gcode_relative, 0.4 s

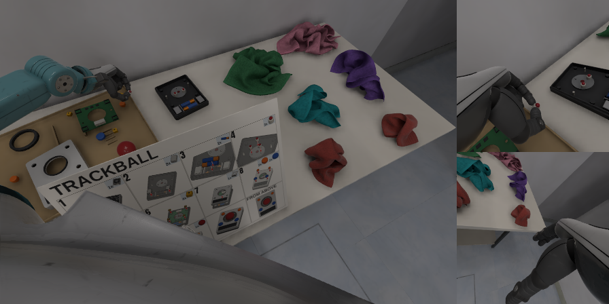R 392 -410 189, 0 0 -100, 100 0 0, 96, tips 15 -12 123, 21 106 124, 4 106 125. L 481 481 78, 21 -32 -92, -88 -47 -3, 1, tips 18 -34 107, 19 -56 108, 7 -44 65. Base. Head 20 60. Camera 122 23 569, 47 17 -87, 34 -94 0

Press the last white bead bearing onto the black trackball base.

T2 G91 G1 X-60.5 Y-28.6 Z-30.4 A-13.1 B-6.6 C-7.8 S0.5
